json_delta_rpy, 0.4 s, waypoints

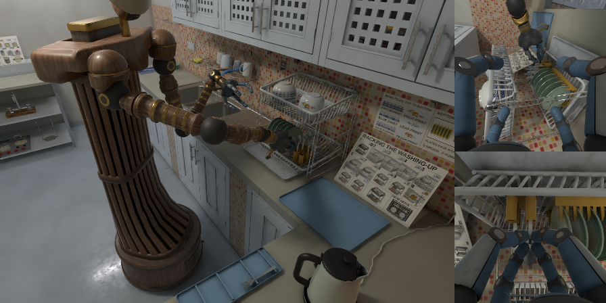R 833 228 143, 58 62 -53, -26 76 60, 13, tips 0 -17 179, 16 0 178, 0 16 178, -16 0 178. L 498 411 322, 77 -55 -32, -61 -52 -59, 130, tips 0 75 179, 74 0 179, 0 -75 179, -74 0 179. Base. Camera 799 -1179 980, -20 82 -54, 97 24 0

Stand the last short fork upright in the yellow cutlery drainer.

{"right": {"position": {"x": -33.5, "y": -35.8, "z": 27.2}, "rotation": {"roll": 0.1, "pitch": 0.1, "yaw": 0.1}, "grip": 0.12, "thumb": {"thumb_x": 0.0, "thumb_y": -6.1, "thumb_z": 0.1}, "index": {"index_x": 5.8, "index_y": 0.0, "index_z": 0.2}, "middle": {"middle_x": 0.0, "middle_y": 5.9, "middle_z": 0.3}, "ring": {"ring_x": -6.3, "ring_y": 0.0, "ring_z": 0.3}}, "left": {"position": {"x": -0.5, "y": -0.5, "z": 0.4}, "grip": 0.67, "thumb": {"thumb_x": 0.0, "thumb_y": 0.2, "thumb_z": 0.0}, "index": {"index_x": 0.7, "index_y": 0.0, "index_z": 0.0}, "middle": {"middle_x": 0.0, "middle_y": -0.4, "middle_z": 0.0}, "ring": {"ring_x": -0.7, "ring_y": 0.0, "ring_z": 0.0}}, "base": {"forward": 0.0, "left": -0.1, "turn_left": 0.0}}
